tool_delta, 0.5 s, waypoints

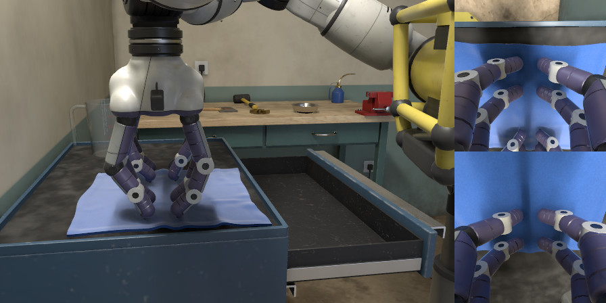R -140 248 858, 0 100 0, -99 0 -14, 23, tips 29 -24 235, 29 25 235, -29 25 235, -29 -25 235. L -110 248 666, 0 100 0, -99 0 -14, 24, tips 29 24 235, 29 -26 234, -29 -25 235, -29 25 235. Camera 1242, 0 24 97, 100 0 0

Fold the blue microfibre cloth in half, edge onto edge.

R499481502500500500480t500509496i500486495m500486495r500514495 L499486501500500500487t500494498i500509497m500510498r500491497
